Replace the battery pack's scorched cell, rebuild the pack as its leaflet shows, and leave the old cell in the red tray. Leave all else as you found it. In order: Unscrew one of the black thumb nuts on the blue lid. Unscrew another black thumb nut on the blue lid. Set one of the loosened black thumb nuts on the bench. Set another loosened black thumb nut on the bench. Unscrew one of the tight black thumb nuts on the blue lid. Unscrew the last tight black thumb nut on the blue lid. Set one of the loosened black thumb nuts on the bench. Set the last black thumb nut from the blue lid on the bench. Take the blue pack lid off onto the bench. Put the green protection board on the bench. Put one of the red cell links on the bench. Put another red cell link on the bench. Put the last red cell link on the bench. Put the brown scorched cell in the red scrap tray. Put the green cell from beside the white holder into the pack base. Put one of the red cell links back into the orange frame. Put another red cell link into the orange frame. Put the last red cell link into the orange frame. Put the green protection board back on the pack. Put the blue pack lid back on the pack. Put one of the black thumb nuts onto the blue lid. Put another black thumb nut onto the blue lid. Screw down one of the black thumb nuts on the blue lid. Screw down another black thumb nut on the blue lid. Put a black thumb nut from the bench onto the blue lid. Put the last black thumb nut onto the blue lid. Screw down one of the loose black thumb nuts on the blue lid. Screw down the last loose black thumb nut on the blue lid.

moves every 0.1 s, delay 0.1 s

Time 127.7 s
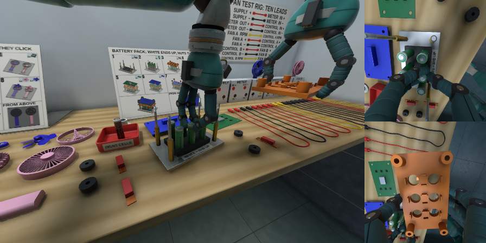C525 R562510319500600500556500417085t500448646i512550647m488550647e622448274 L508531313492600506555509417000t500510644i512500644m488484646e440471292 E494525

Lt500483492m500527486
Lt500495498i500499501m500509497
Lt500501500i500499500m500499500
Lt500502500i500497500m500498500
Lt500503499i500496500m500498499
Lt500504500i500494501m500498500
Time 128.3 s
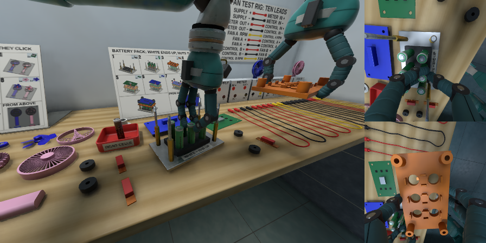C525 R562510319500600500556500417085t500448646i512550647m488550647e622448274 L508531313492600506555509417004t500512644i512500643m488481647e440471292 E494525

Lt500503500m500499499
Lt500501500i500495501
Li500496501m500500499
Li500496501
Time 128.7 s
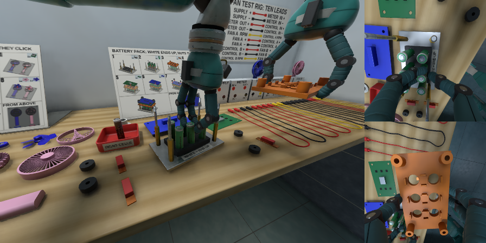C525 R562510319500600500556500417085t500448646i512550647m488550647e622448274 L508531313492600506555509417011t500515644i512495644m488478646e440471292 E494525

L500498500499500499500
L500489500497500496500m500501500
L499479501496500494500m500502500
L499472501497500495500i500501500m500502500
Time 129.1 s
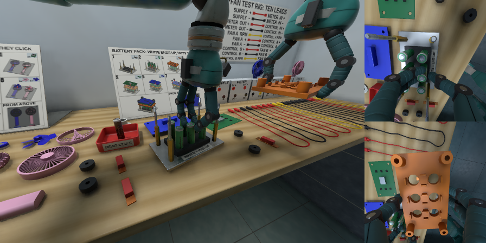C525 R562510319500600500556500417085t500448646i512550647m488550647e622448274 L508528313496600503555505417012t500514644i512492644m488478646e438469292 E494525

R497500500 L499469500498499497500t500503501i500492501m500502500
R486501500 L498469497499496499500t500504501i500491501m500503500
R472501500 L494473493499490499500t500504502i500491502
R454501499 L485484485499477500500t500503501m500501500
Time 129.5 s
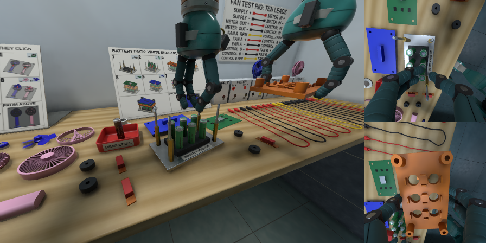C525 R558510319500600500556500417085t500448646i512550647m488550647e619449278 L508515312500600500559500419016t500517644i512486645m488481646e435463292 E494525

R441501497 L476495477500464500500i500497501
R436502496e456504536 L470501472500457500500
R437502496t500537495i500472496m500472496e451502533 L468502471500454500500
R439503499e449503529 L468503472499453500500
